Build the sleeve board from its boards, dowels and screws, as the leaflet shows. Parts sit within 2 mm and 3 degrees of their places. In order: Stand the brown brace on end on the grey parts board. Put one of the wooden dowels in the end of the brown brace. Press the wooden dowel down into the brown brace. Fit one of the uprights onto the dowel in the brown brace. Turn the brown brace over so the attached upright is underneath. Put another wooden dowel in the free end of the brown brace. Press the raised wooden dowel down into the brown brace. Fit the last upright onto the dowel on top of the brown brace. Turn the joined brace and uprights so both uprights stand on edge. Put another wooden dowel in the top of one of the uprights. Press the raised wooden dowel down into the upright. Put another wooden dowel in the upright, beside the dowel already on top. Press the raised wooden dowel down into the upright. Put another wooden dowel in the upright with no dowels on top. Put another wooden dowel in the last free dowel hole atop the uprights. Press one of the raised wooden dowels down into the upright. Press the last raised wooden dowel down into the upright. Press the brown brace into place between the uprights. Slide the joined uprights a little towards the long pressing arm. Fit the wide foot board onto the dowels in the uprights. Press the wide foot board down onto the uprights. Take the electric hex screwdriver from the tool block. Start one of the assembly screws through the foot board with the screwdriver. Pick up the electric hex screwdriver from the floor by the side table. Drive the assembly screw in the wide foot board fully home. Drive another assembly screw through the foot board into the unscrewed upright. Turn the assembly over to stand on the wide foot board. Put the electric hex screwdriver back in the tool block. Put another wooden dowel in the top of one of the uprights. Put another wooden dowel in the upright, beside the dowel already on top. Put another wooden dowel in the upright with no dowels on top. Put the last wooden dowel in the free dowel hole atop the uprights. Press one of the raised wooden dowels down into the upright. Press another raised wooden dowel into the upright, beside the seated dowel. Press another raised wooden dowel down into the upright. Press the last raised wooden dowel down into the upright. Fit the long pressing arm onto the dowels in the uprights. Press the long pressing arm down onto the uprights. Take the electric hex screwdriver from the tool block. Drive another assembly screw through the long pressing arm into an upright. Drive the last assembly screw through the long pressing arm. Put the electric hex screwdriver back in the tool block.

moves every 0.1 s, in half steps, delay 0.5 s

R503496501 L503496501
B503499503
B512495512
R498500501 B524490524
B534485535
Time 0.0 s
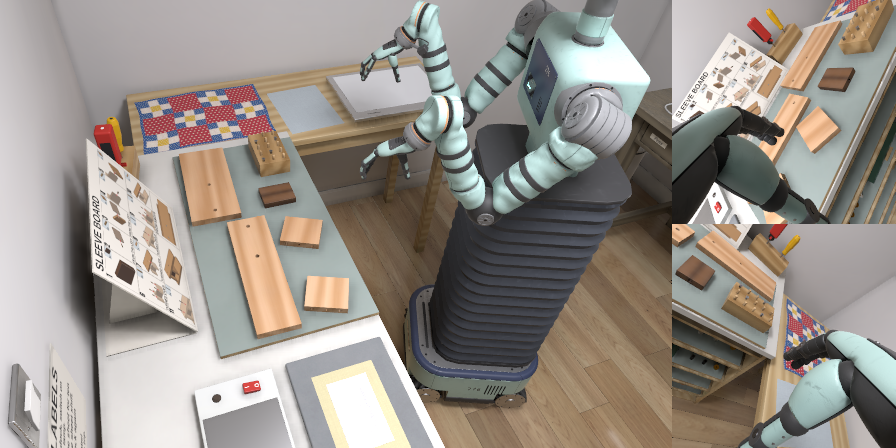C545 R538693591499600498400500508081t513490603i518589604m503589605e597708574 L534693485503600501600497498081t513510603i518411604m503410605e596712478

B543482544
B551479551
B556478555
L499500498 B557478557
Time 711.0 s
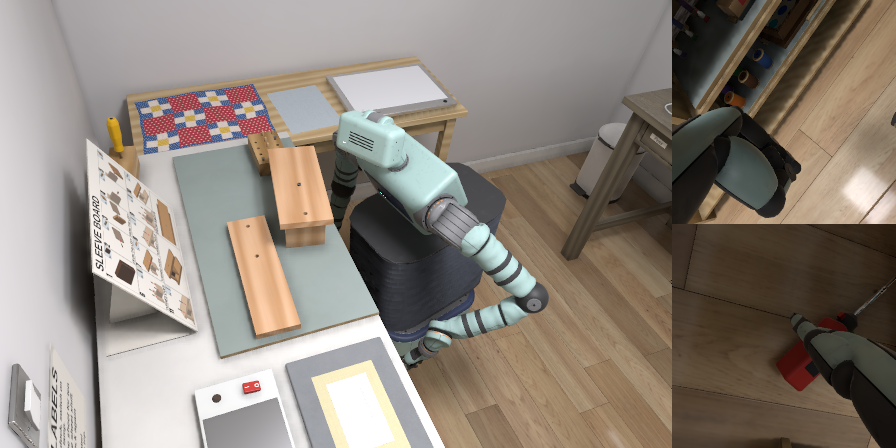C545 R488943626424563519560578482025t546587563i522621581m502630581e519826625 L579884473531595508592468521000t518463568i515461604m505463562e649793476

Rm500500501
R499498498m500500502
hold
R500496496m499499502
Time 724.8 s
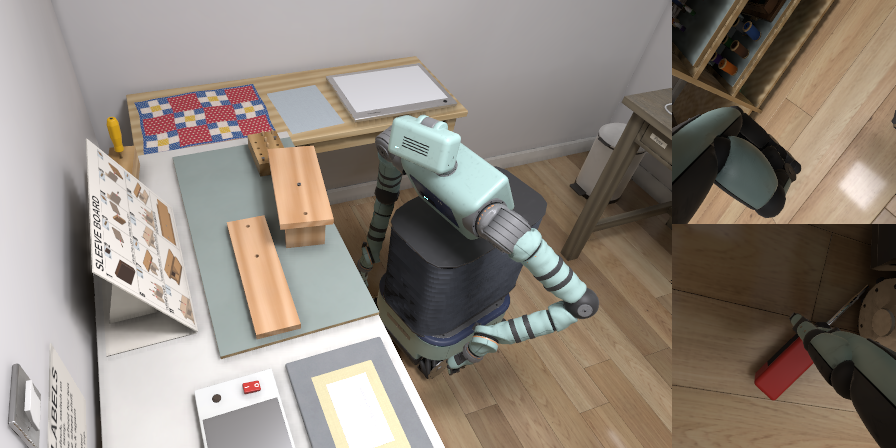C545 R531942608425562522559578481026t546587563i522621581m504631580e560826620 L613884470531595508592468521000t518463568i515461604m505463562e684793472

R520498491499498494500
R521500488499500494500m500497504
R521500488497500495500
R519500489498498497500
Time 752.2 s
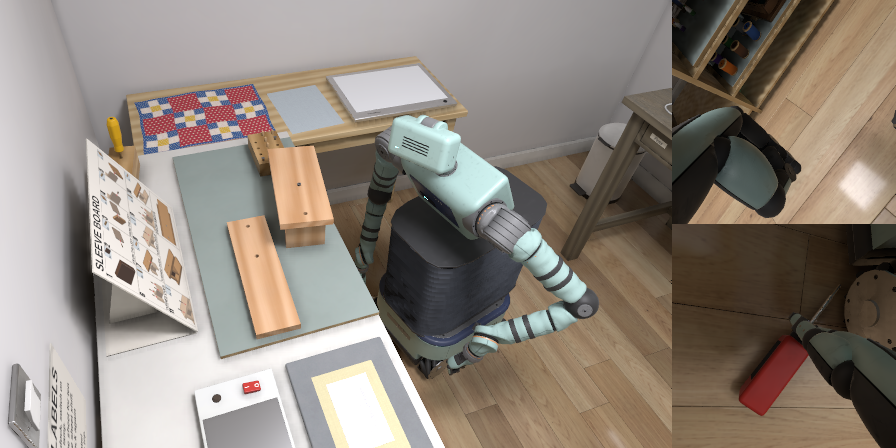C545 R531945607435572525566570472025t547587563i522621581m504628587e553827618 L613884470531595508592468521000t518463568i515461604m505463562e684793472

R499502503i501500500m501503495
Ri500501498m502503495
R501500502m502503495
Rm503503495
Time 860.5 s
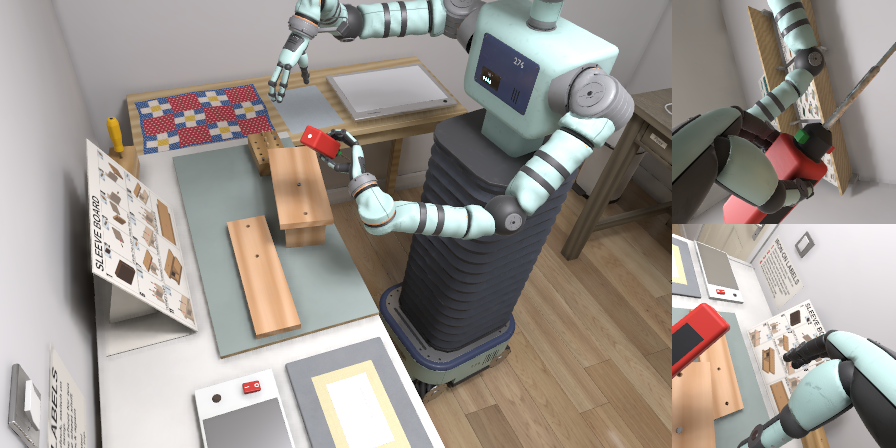C545 R479654506501600498438499422081t513489603i517588605m503590605e511649583 L503683491413505549465564432036t514483604i517434608m504435606e600699458

R538492478e505500476 L503494501469502518500
R536500479 L501492502472500519500
R533504478 L503494501477500516500
R532504479 L504496502481500511500
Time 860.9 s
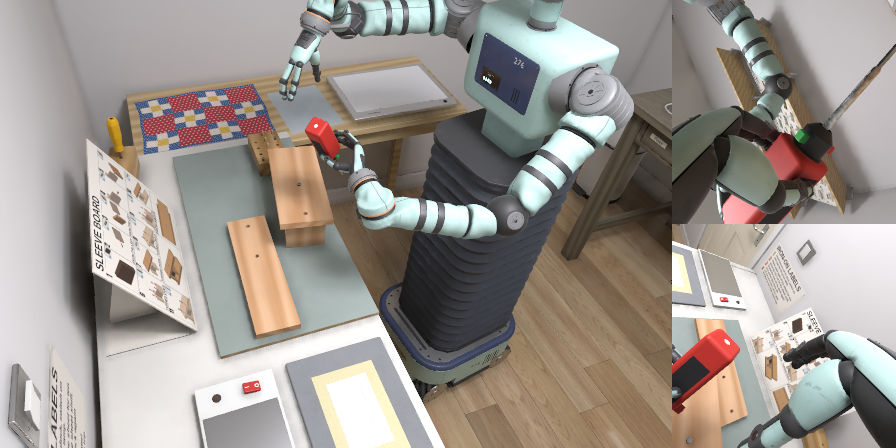C545 R486650501501600499438500422081t513489603i517588605m503590605e511646580 L503683491412504548457539418036t514482604i517434608m504435606e599695453

R528504481 L504496502488500507500
R522504487 L503496501493500504500
R517502493 L503496501497500502500
R510498497
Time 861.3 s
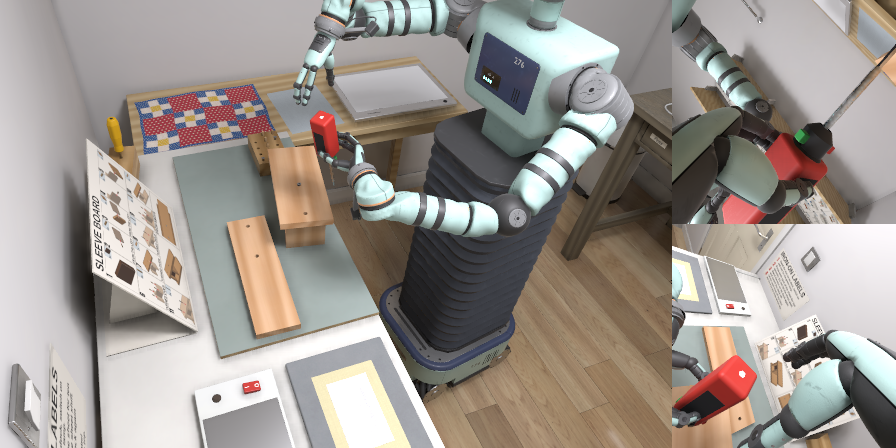C545 R494651495501600499438500422081t513489603i517588605m503590605e512646575 L502684490412502548453515413036t514482604i517434608m504435606e598691450

hold
R504498502 Lt501457478i500522496m500527487
hold
L504494502
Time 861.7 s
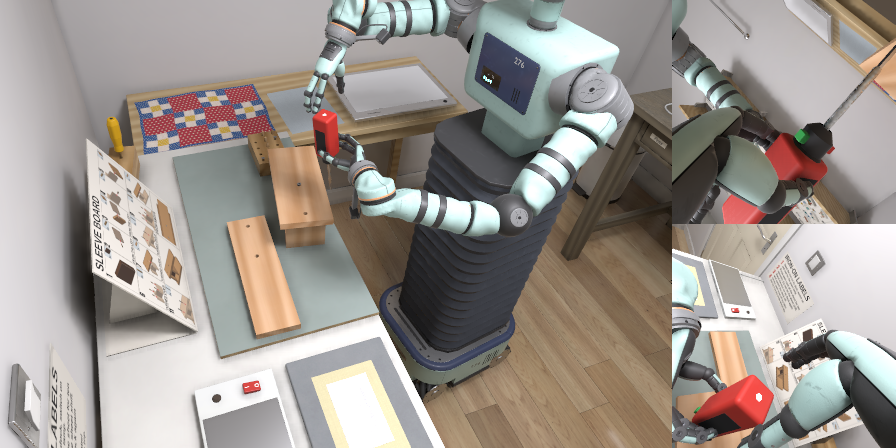C545 R498652492501600498438500422081t513489603i517588605m503590605e513646573 L502684490412502548453507412036t514482604i517434608m504435606e598690449

hold
B501499500
B508494498
B519486494
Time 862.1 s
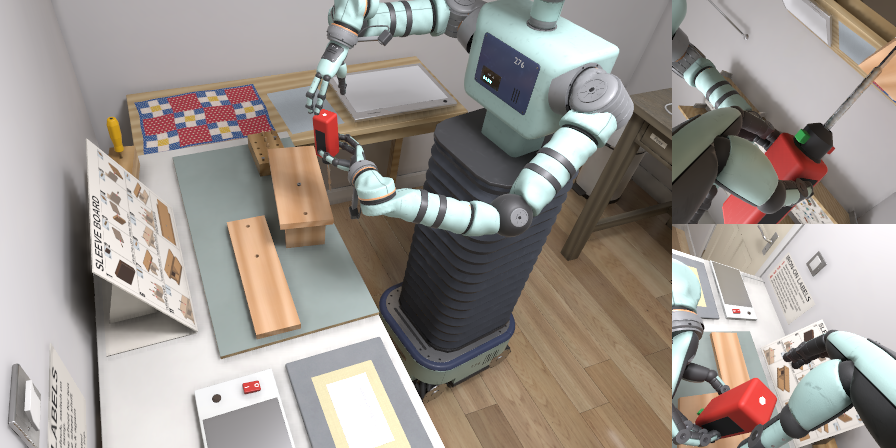C545 R498652492501600498438500422081t513489603i517588605m503590605e513646573 L502684490412502548453507412036t513482604i519434608m506434606e598690449

Lt506457479i499521496m498529487 B529477491
B537471489
B543466488
B545464487
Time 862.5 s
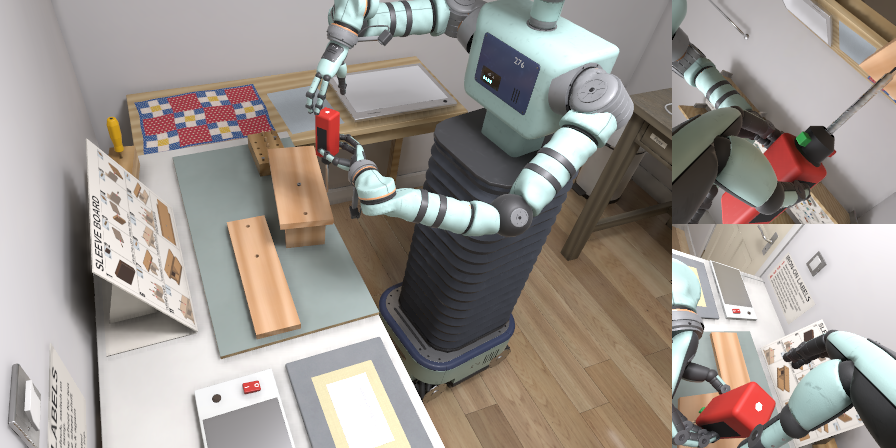C545 R497651492501600499438499422081t513489603i517588605m503590605e511646573 L501683491412501548452507412036t511482604i519434608m506434606e596690449

B543466488
B538470489
B531476491
Lt506457478 B521484494
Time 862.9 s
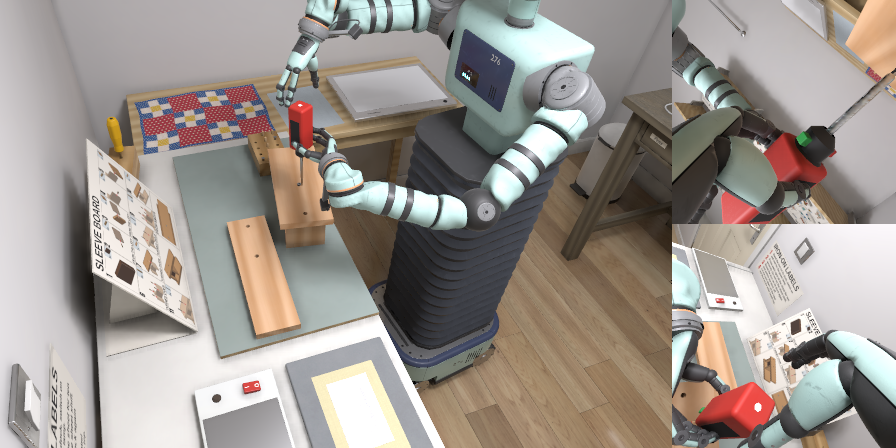C545 R475652500501600498435500424081t513489603i517588605m503590605e492646581 L479684498414502551450507414036t512482604i520434608m507434606e573690454

B510492497
hold
hold
hold
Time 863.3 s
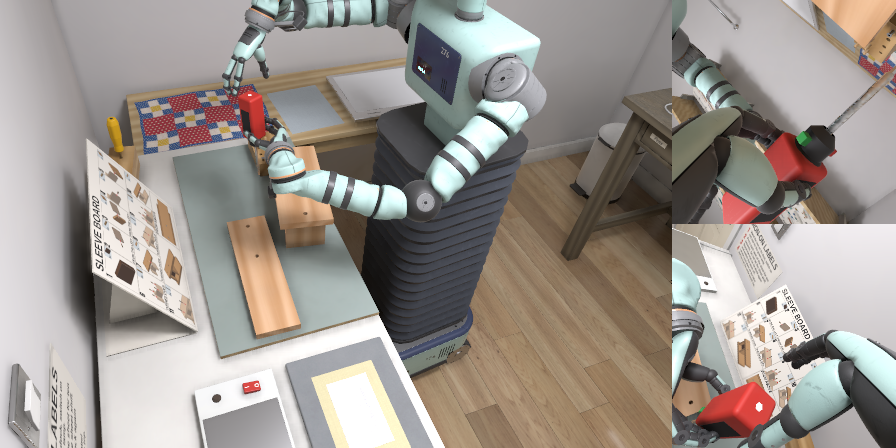C545 R451653509502600498433500426081t513489603i517588605m503590605e472646589 L455684507416502554447507416036t512482604i520434608m507434606e550690458

hold
hold
hold
Lt506457478
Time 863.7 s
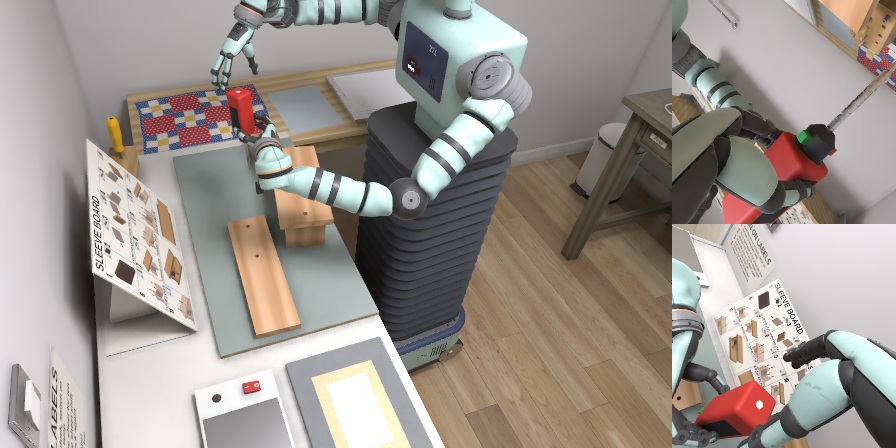C545 R450652510501600498432499426081t513489603i517588605m503590605e469645590 L453683508416502554446507416036t513482604i520434608m507434605e546690459

hold
hold
R505498501500500500500t500506501i500498500m500498500
R499504503499500498500t500507501i500495500m500494500
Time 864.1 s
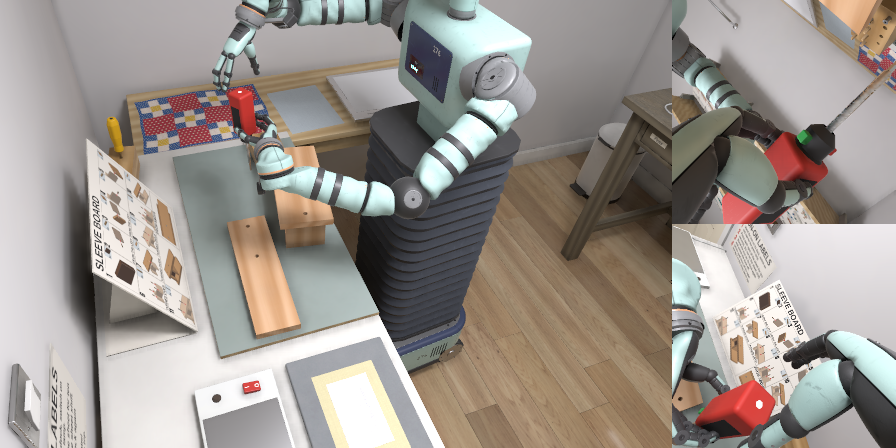C545 R449652510501600498432500426081t513489603i517588605m503590605e469646590 L452684508416502554446507416036t513482604i520434608m507434605e545690459

R495510503500498496500i500496500
R496516505500498496500m500494500
R498522504500498496500
R498526504499498494500i501503498
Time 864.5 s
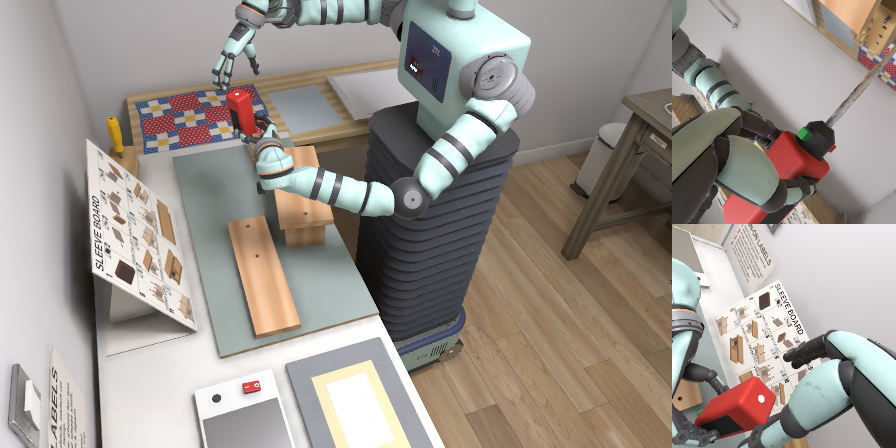C545 R449652510501600498432500426081t513490603i517587605m503590605e469646590 L453683508416502554446507416036t517483604i520434608m506435605e546690459

R499528503t500502500i501506498
R501532502499500498500t500501500i500503498 Lt500456478m498527487
R504532500i500503498
R505532501t500499500i500502498
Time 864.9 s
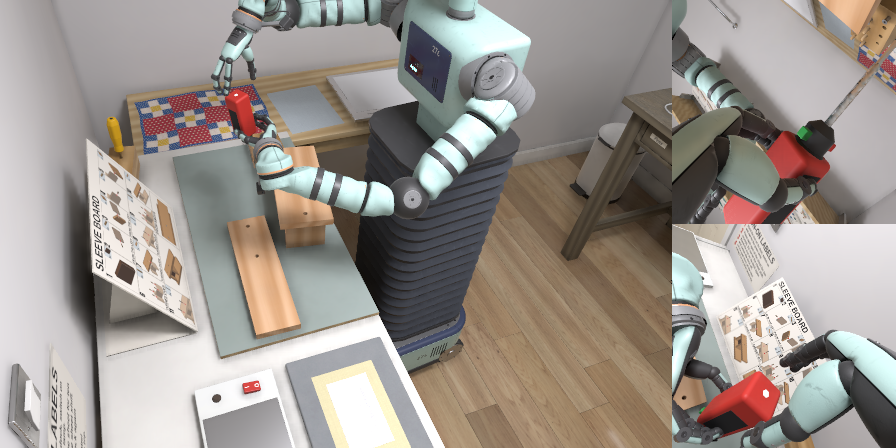C545 R448657510505600498433502426072t513496604i517579607m503583605e469649591 L453684508416502554446507416036t518483604i520434608m506436605e546690459

R505530501i500503498
R505528501i500503498
R504524502i500503498
R504520500i500503498
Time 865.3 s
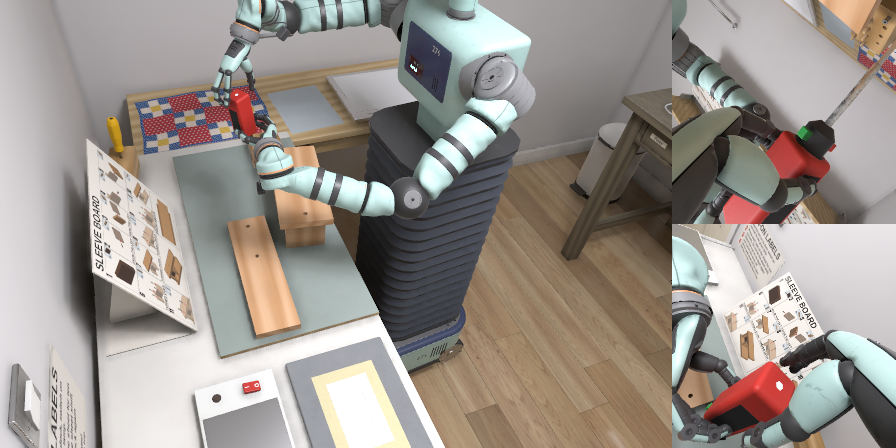C545 R448664510507600497434503425071t513497604i517580607m503582605e470654592 L453684508416502554446507416036t518483604i520434608m508435605e546690459

R504512500i501503498
R503506501i501503498
Ri500503498
R504498502i500504497
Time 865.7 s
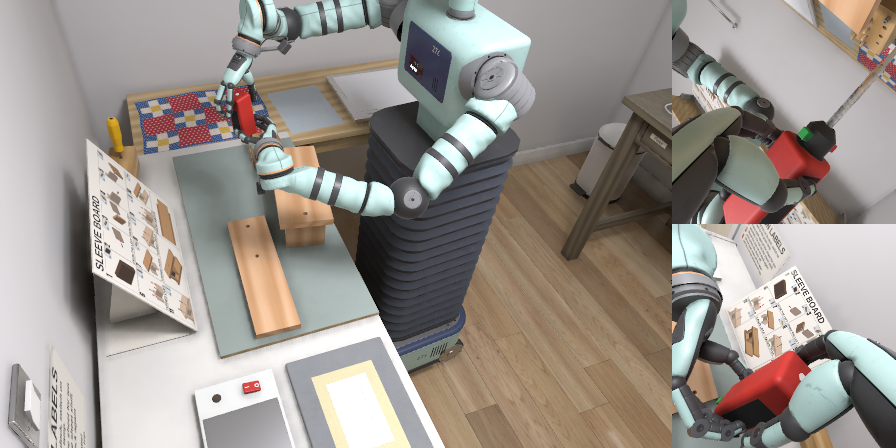C545 R448671510507600497434503425072t513496604i517579607m503582605e470659593 L453683508416502554446507416036t517483604i520434608m508435605e546690459

hold
Ri501506496
Ri500502499
hold
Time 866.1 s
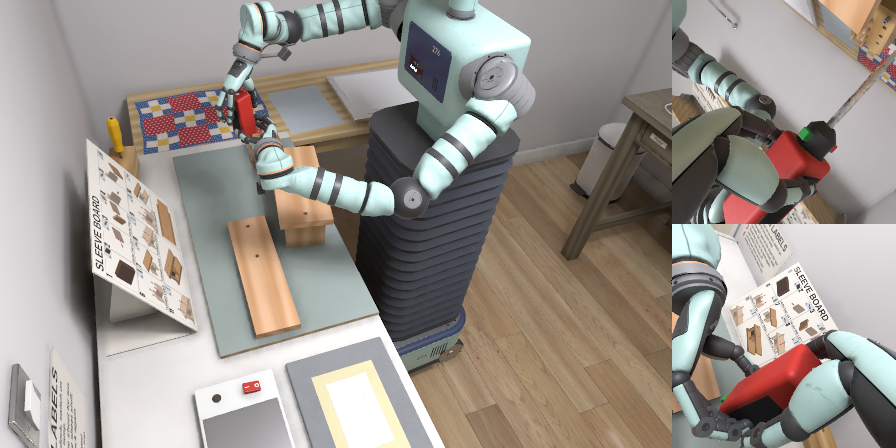C545 R448674510507600497434503425071t513496604i518579607m503582605e470660593 L453684508416502554446507416036t517483604i520434608m508435605e546690459

Ri500498501
hold
hold
Rt500507500i500493500m500495500 Lt500456478i498520496m496528486
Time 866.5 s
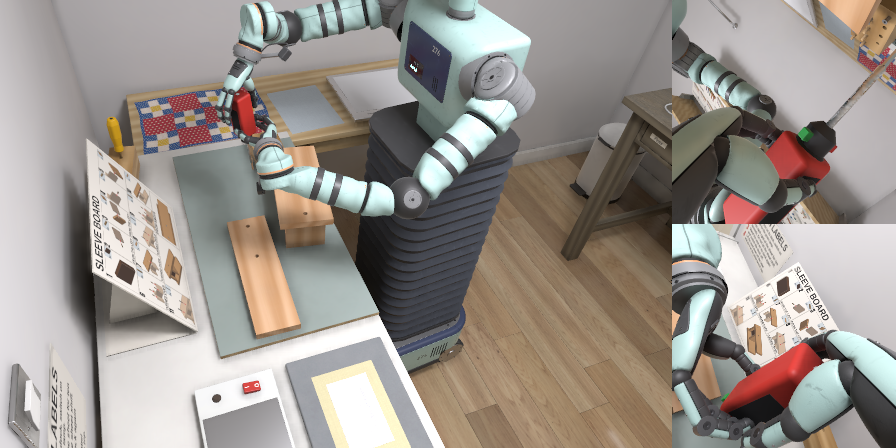C545 R448674510507600497434503425074t513496604i518584604m503582605e470661594 L453683508416502554446507416036t517483604i520434608m508435605e546690459

hold
Ri500493500m500495500
Rt500506500i500493500m500495500 Lm499527488
Rt500506500i500498500m500495500
Rt500506500m500495500 Lm502526488
Rt500505500m500495500 Li500522496m507524490
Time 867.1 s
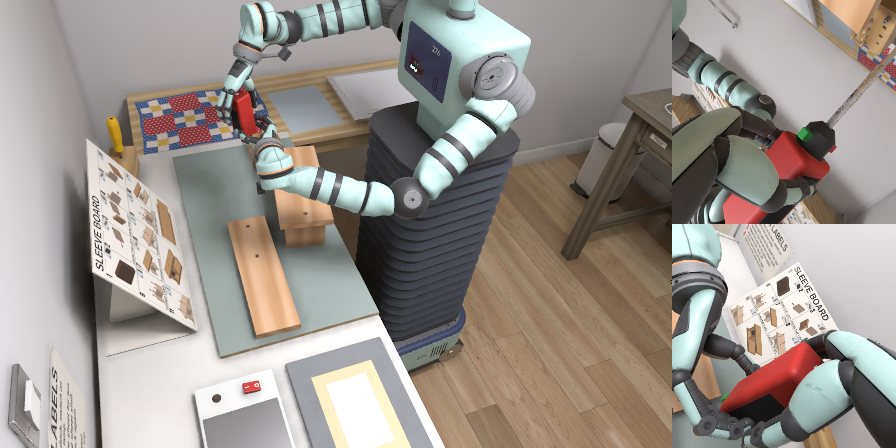C545 R448674510507600497434503425063t513502604i518576605m504578605e470661594 L453683508416502554446507416036t516483604i519434608m504436605e546690459

Rt500505500i500499501m500495500
Rt500505500m500495500
Rm500495500 Lt500457478i500521496m502526488
Rt500504500m500495500
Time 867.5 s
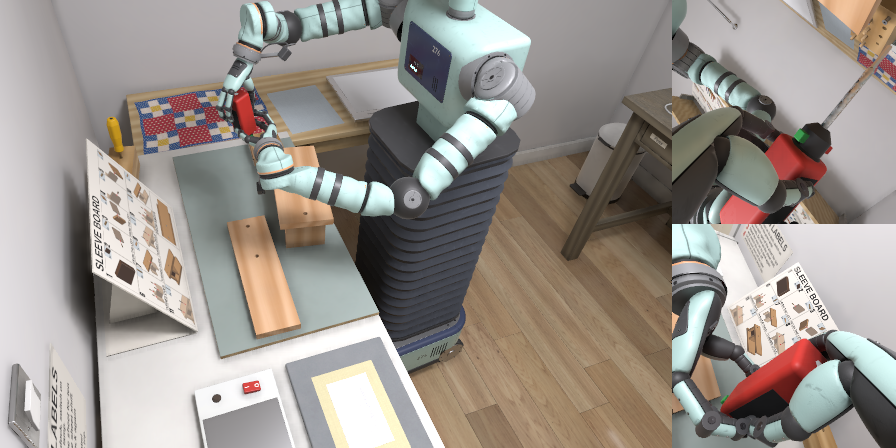C545 R448673510507600498434503425053t513508604i518574605m504572605e470660593 L453684508416502554446507416035t515483604i517434608m498436605e546690459

Rt500499500i500501500m500495500
Rm500495500
Rm500501500 Li498519496m498528487
Rt501522496i500487499m500496499
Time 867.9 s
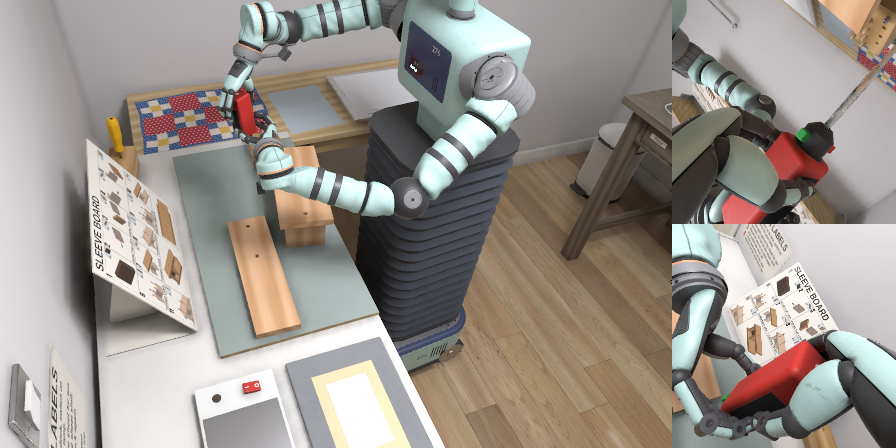C545 R448674510507600497434503425045t513512604i518573606m504567605e470661594 L453683508416502554446507416036t515483604i519434608m504435605e546690459

Rt504540487i499474496m500489497
Rt506549476i499466491m500482493
R501496502t506546477i499474492m500480492
Rt506548474i499471490m501476491
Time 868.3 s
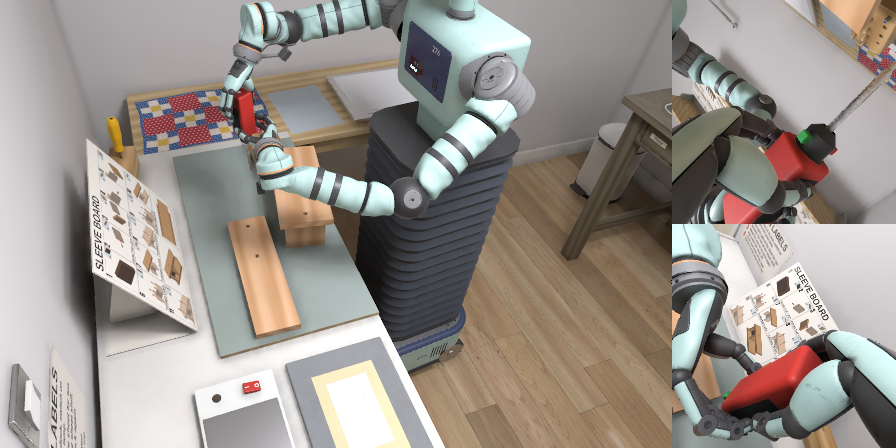C545 R448674510507600497434503425046t513510604i518574606m504563605e470661594 L453683508416502554446507416036t513483604i521434608m506434605e546690459

R501496502500500500500i500471490
hold
hold
hold
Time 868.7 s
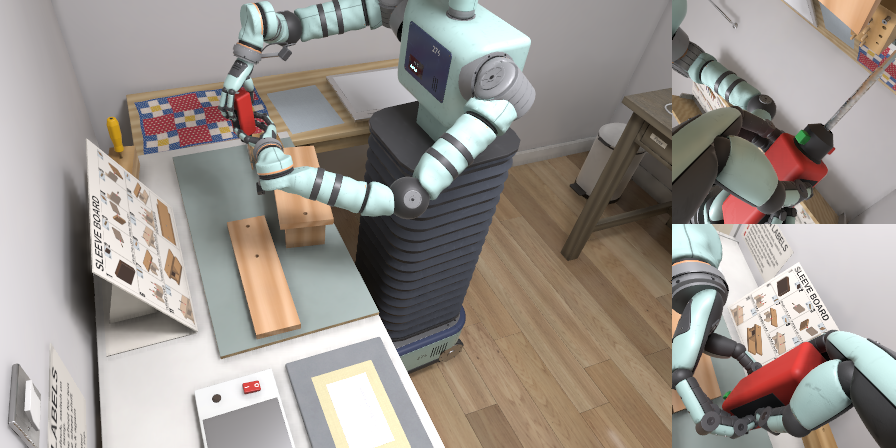C545 R448674510507600497434503425035t513516604i517564605m503564605e470661594 L453684508416502554446507416036t513483604i519434607m502435605e545690459

R504496500500506500500
R504496500500514500500
R504498502501516502500e502502492
R504498502501518502500
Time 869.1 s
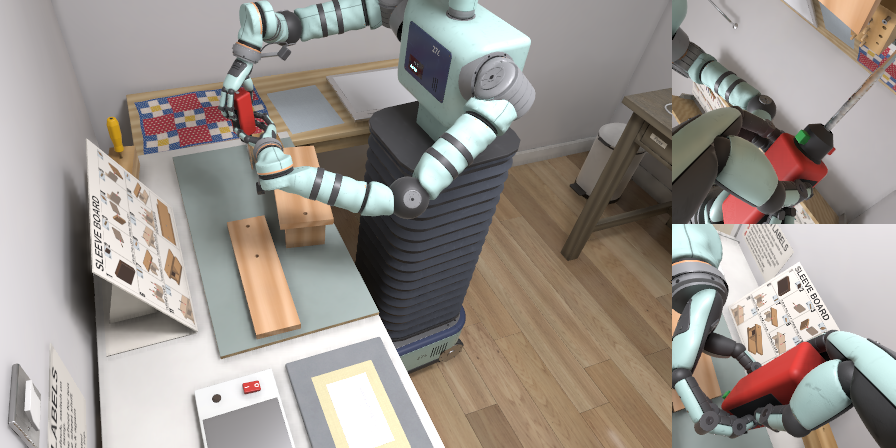C545 R448673510507600498434503425035t514516604i520563605m505564605e470660594 L453684508416502554446507416036t513483604i519434607m502435605e546690459

R503496501502518499500 Li498520496m502527488
R503496501502516499500
R503496501501510502500t510549473i496473490
hold
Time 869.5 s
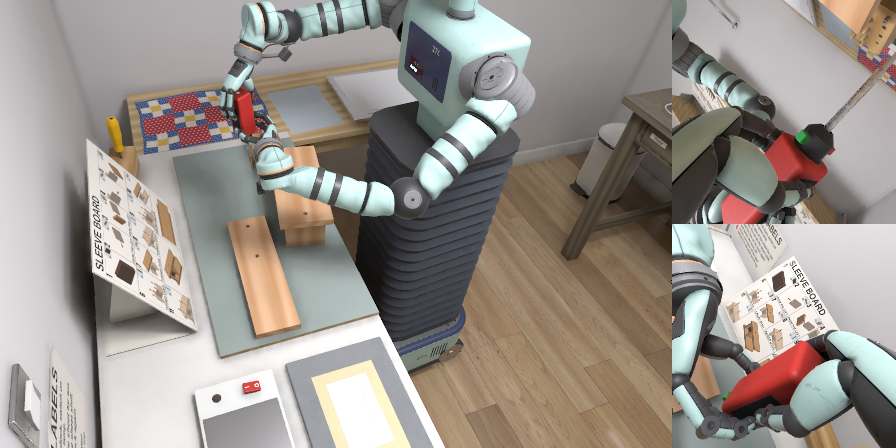C545 R448673511507600498428504431035t512516604i521563605m506564605e470660593 L453684508416502554446507416036t513483604i519434607m502435605e546690459

R503496501500502500500t513549473m498475490
hold
hold
R503498501500508500500
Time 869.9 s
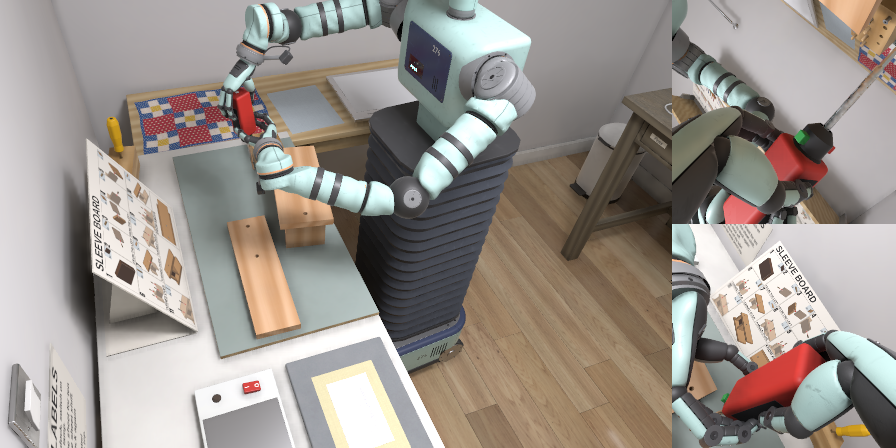C545 R449673511507600498421504439035t508516604i521562605m506565606e470658592 L453683508416502554446507416036t513483604i519434607m504435605e545690459

R503498501501518502500
R503496501503522501500t514549472
R502496503503522501500
R502496503503522501500
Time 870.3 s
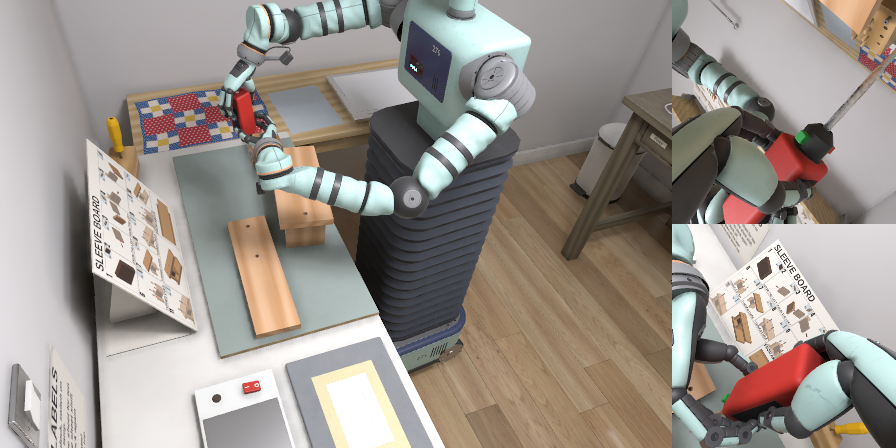C545 R449673511507600498421504439035t509516604i521562605m506565606e470658592 L453683508416502555446507416036t513483604i518434607m504435605e545690459

R502498503503520501500t517549471m498473489
R502496503501520502500
R502496503501518502500t520549471
R502496503502512499500
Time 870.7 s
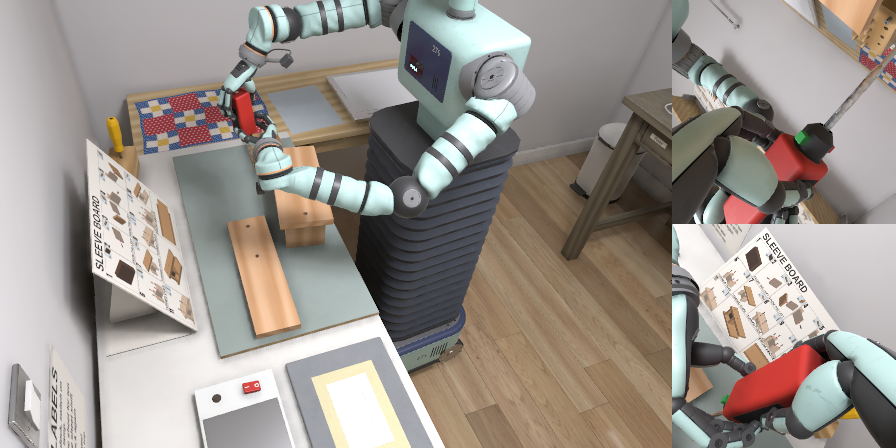C545 R449673511506600498412505452035t506516604i521562605m506566606e470656590 L453683508417502555445507417036t513483604i518434607m504435605e545689459

R502496503502508499500
hold
hold
R501498502503514501500
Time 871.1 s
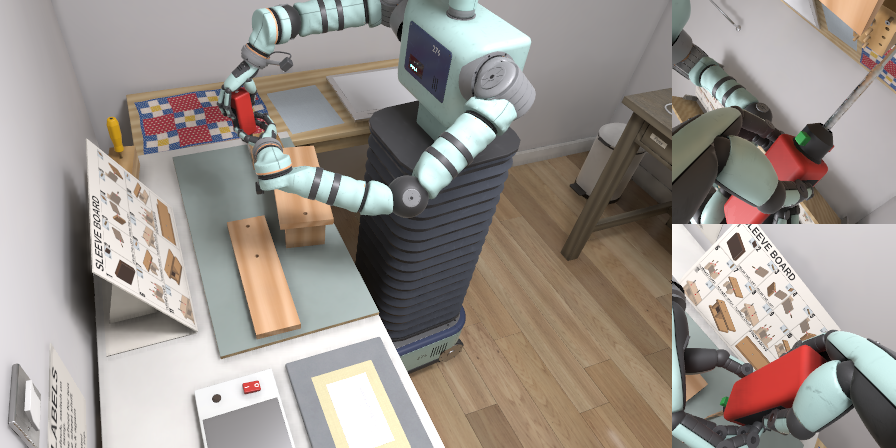C545 R449673511506600498408505461034t505517604i522561605m507566606e470654589 L453683508417502556444508417036t514483604i518434607m504435604e545689460

R503498501503522501500
R504496502503524501500
R504496502503522501500t522549471i495473490m496471488
R502498503503522501500
R500496504503522501500
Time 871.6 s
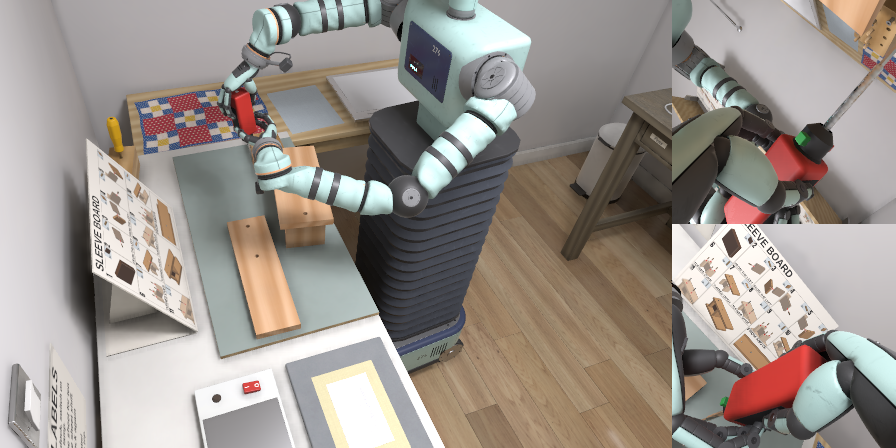C545 R449673511506600499407505463034t505517604i522561605m507566606e470653588 L453683508417502556444508418036t514483604i518434607m504435604e545689460

hold
R500498504502512499500i496475490m501472489
hold
Rt526549471m500471488
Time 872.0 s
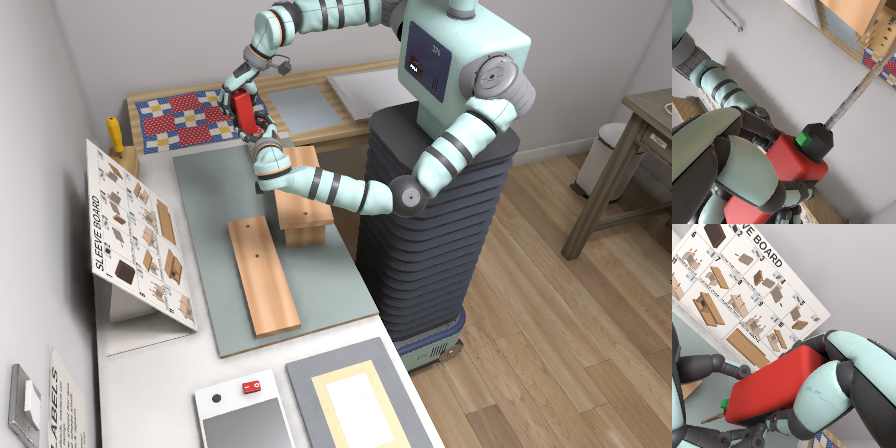C545 R450673511506600499403505475034t502518603i522561605m505567606e470651587 L453683509418502557443508418037t514484604i518434607m504435604e545689460

Rm498470487
R502498503503508501500
Lt501455477
hold
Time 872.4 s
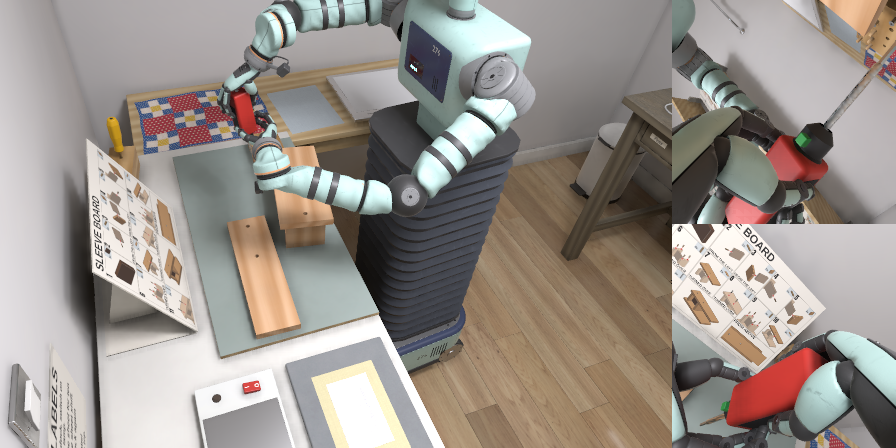C545 R450673511506600498402505480034t500517603i521560605m505568606e470650586 L453683509418501558443508419037t514484604i518434607m504435604e544689460

hold
R504496502500500500500
hold
R502498503
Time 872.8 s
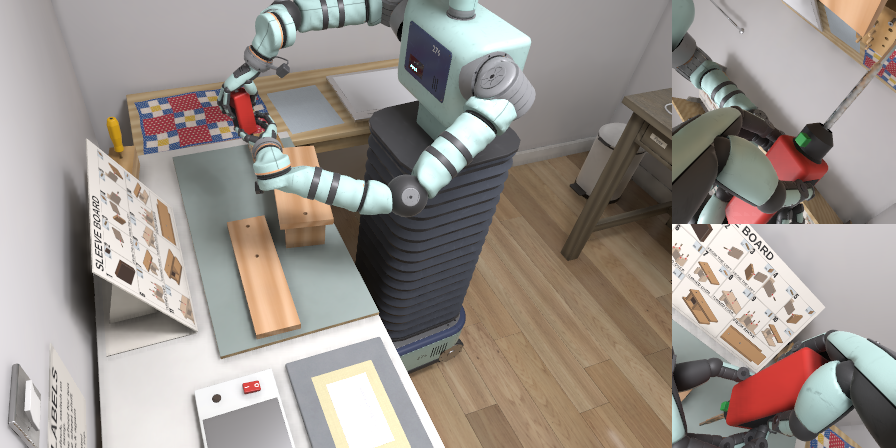C545 R450673511506600499402505480034t500517603i522560605m504568606e470650586 L453683509418502558443508418037t514484604i518434607m504435604e544689460

hold
Rt519533489i496483495m499481494
R500498504502500499500t504506500i499497500m500496500
R499498505502488499500t500499500i500501500m500501500
R499498505500478500500t501499500i501501500m499501500
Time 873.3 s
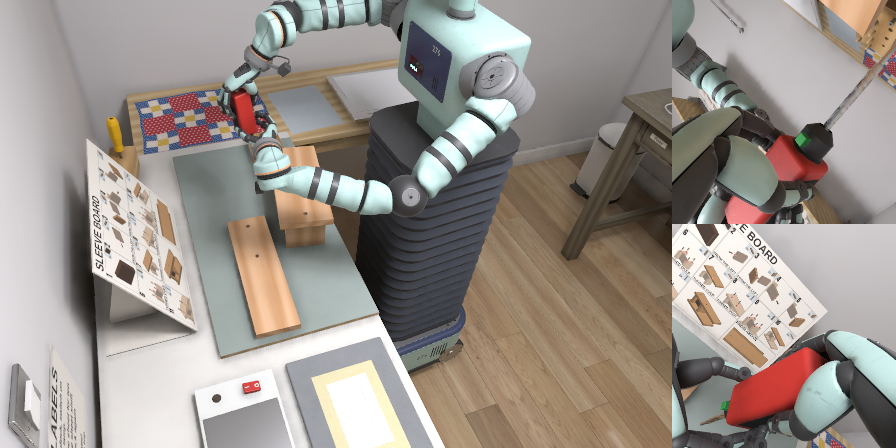C545 R450673511505600498403505477034t500517603i521560605m504568606e470650587 L453683509418502557443508418037t514484604i518434607m504435604e545689460

R500498504497472499500t501498500i500502500m499502500
R502496503497468499500t501498500i500502500m499502500
R504496502497464499500t505492500i499507500m499506499
R503496501497464499500t510486501i499514500m500511499
R501498502497466499500t513482500i497516500m500513499
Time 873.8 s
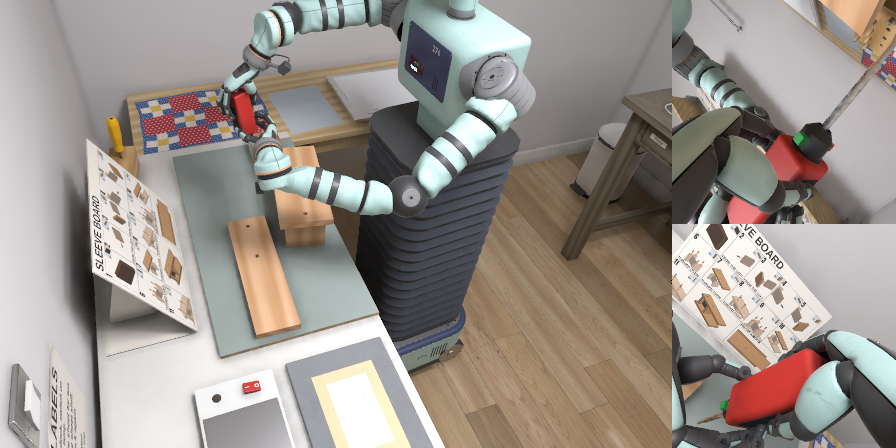C545 R449673511506600499406505466038t499515603i522562605m505570607e470653588 L453684508417502556445507417036t513483604i519434607m504435604e545689460

R501498502496468500500t513485500i497509500m500508499
R503498501496474500500t505496500m500502499
R503496501498482501500t501502501i499499500m500497500
R504496502500488500500t498505501m500496500
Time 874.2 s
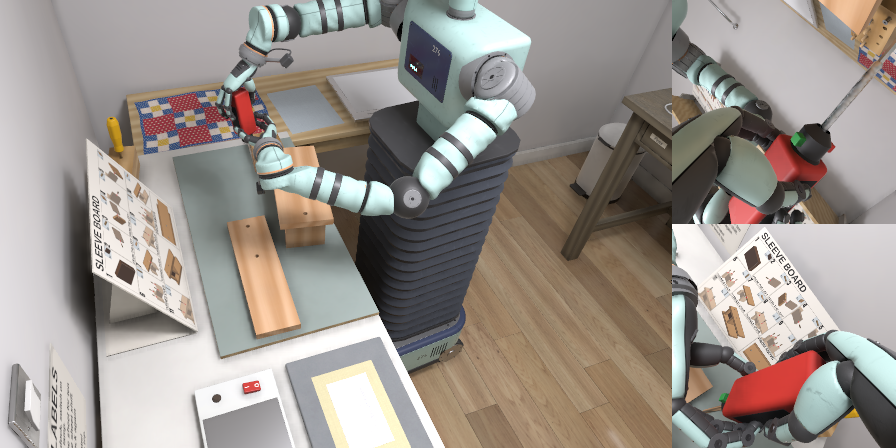C545 R449673511507600498421504439057t506505604i521572606m504578606e470657592 L453684508416502554446507416036t511483604i519434607m504434605e545690459

Rm500495500
R503498501t499503500m500497500
hold
Lt506456478i498521496
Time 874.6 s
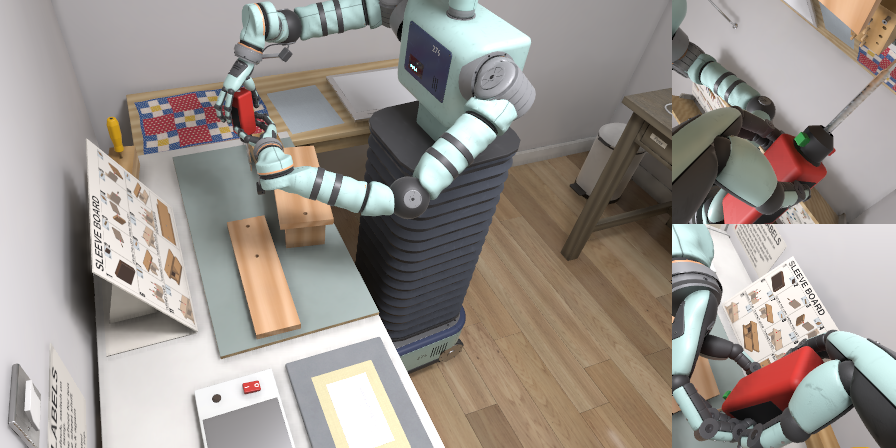C545 R448673510507600498433503426070t514498604i518578605m504581605e470660594 L453684508416502554446507416036t511483604i519434607m504434605e546690459

R504496502498500501500
R505496501496500500500
R505496501493502500500
R504496502492502502500
R504496502492502502500
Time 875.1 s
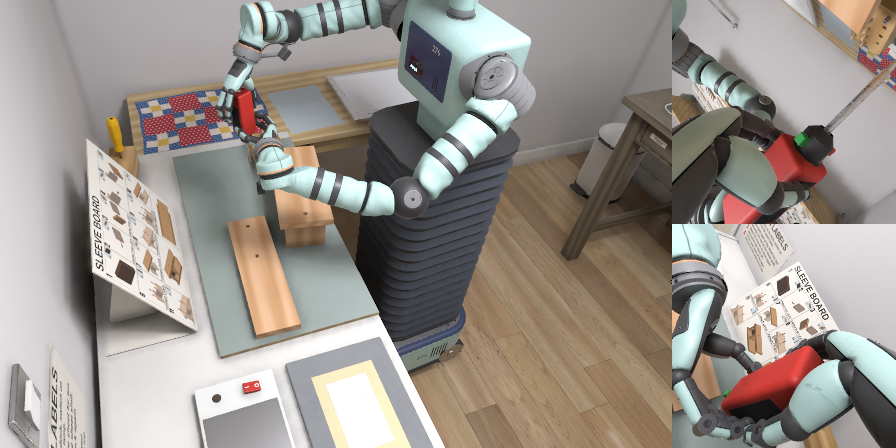C545 R448674510507600498434503425064t513501604i518578605m504578605e470660594 L453684508416502554446507416036t511483604i519434607m504434605e546690459

hold
hold
hold
hold
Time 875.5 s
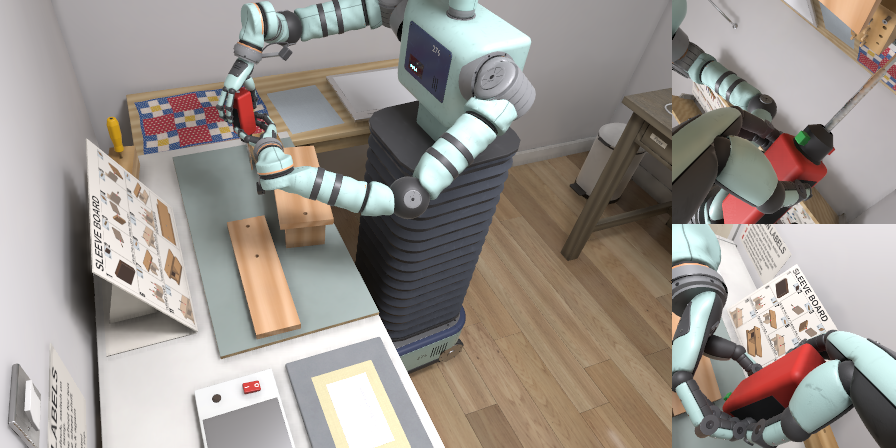C545 R448673510507600493433499426064t513501604i518578605m504578605e471662595 L453683508416502554446507416036t512483604i518434607m504435605e546690459

R504498500
R504498500
hold
hold
Rt500505500i500496500m500495500
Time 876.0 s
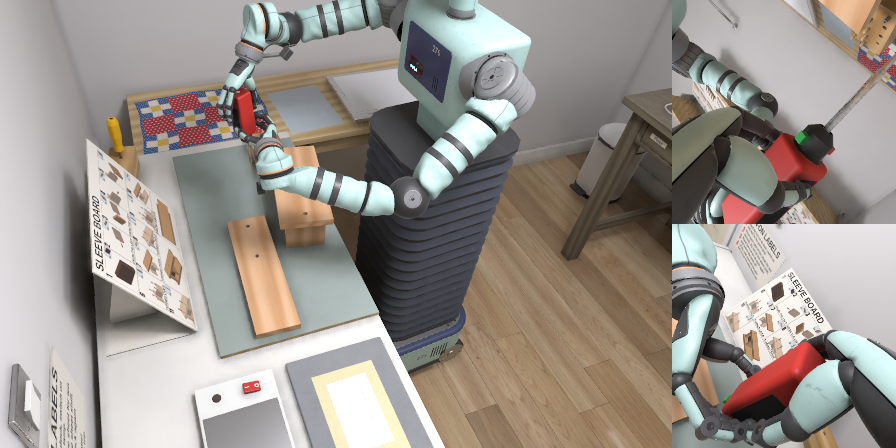C545 R448673510506599491433498426064t513501604i518578605m504578605e471662596 L453684508416502554446507416036t512483604i518434607m504435605e546690459

Rt500506500
Ri500496500m500495500
Rt500505500i500496500m500495500
Rt499505500i500496500m500495500
Rt499505500i500496500m500495500
Rt500505500i500495500m500495500
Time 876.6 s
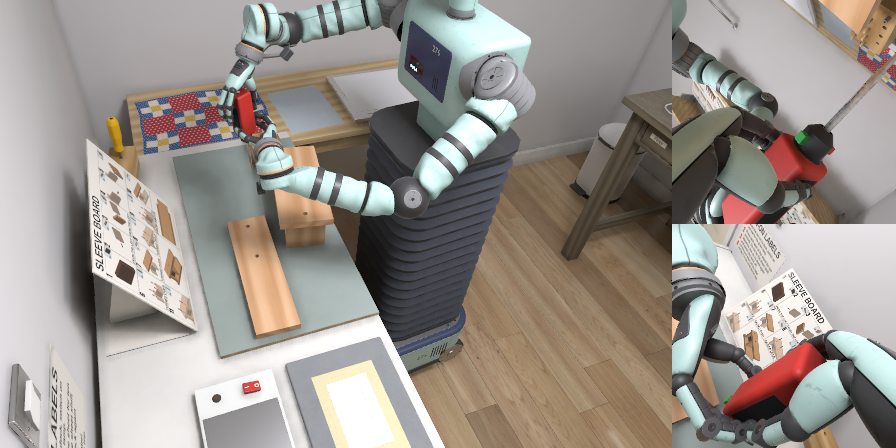C545 R449674510506599491433498426058t513504604i518575605m504574605e471663596 L453684508416502554446507416036t512483604i518434607m504435605e546690459

Rt500504500i500495500m500495500
Rt500504500i500495500m500495500
Rt500499500i499500500m500495500
Rt500504500i500497500m500499500
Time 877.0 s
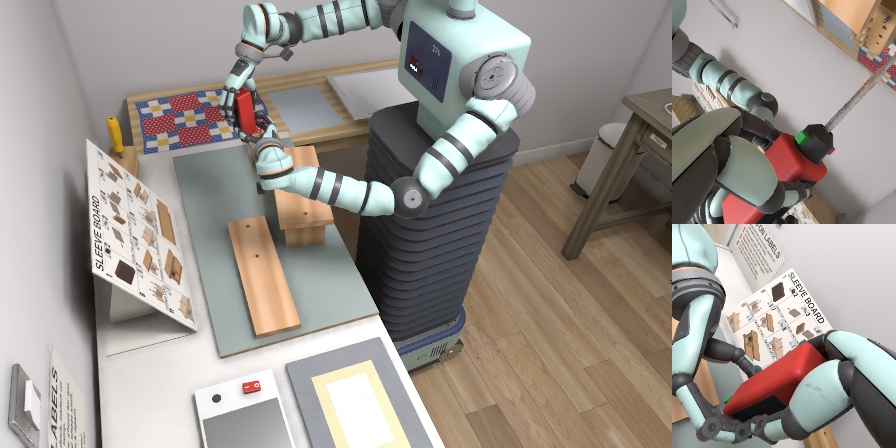C545 R449674510506599491433498426049t513509604i518571605m504570605e471662596 L453684508416502554446507416036t512483604i518434607m504435605e546690459

Rt502525495i499485497m500492498
Rt504543483i499472491m500486495
Rt506549475i499469487m500482493 Lt506456477
Ri500470488
